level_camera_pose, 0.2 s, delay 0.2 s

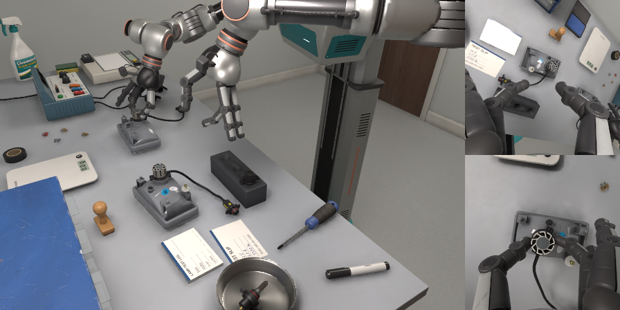R -298 524 1051, -33 91 -27, -69 -3 73, 30, tips 0 -24 144, 23 82 144, 0 24 146, -23 78 145. L -76 356 714, -46 88 -11, -77 -33 54, 40, tips 0 29 145, 23 -103 129, 0 -28 146, -23 -101 131. Camera 630, 0 55 84, 100 0 0
R426631513467591473431497573030t500500500i500500500m500500500r500500500 L481589428454588489423467554040t500500500i500500500m500500500r500500500

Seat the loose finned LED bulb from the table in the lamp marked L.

R426631513467591473431497573046t500492501i500516490m500508500r500515492 Li500501500r500498498
